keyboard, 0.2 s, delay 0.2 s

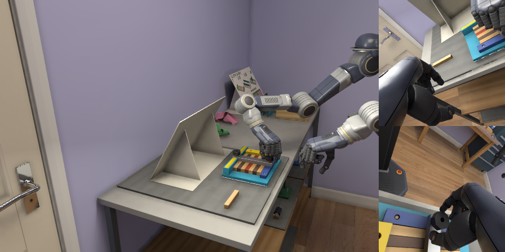R 301 519 1104, 1 100 -1, 69 -1 -72, 24, tips 15 20 125, 15 74 125, 6 43 74, -10 40 66, -22 39 60. L 377 450 873, -16 99 5, 94 17 -28, 26, tips 15 -19 124, 15 -75 125, 7 -44 74, -10 -40 66, -22 -39 59. Base. Camera 596, -1 32 95, 100 4 0

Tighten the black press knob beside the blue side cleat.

R> e1 x8 thumb 0 6 0 index 0 -5 0 L> x1
